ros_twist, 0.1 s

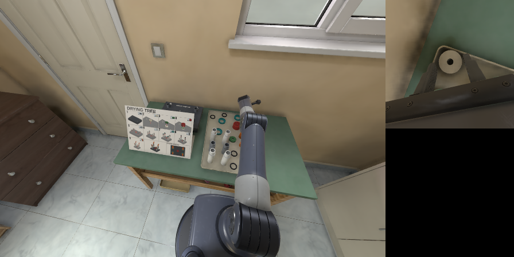R 808 -155 45, 32 -46 -83, -82 -58 0, 51. Base. Head 10 51. Camera 18 166 769, 63 11 -77, 17 -99 0

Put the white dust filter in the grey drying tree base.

twist: {linear: {x: -0.001, y: -0.002, z: -0.014}, angular: {x: 0.00, y: 0.00, z: 0.00}}
gripper: {position: 0.051}
cmd_vel: {linear: {x: 0.000, y: 0.000}, angular: {z: 0.00}}
head: {pan: 0.00, tilt: 0.00}
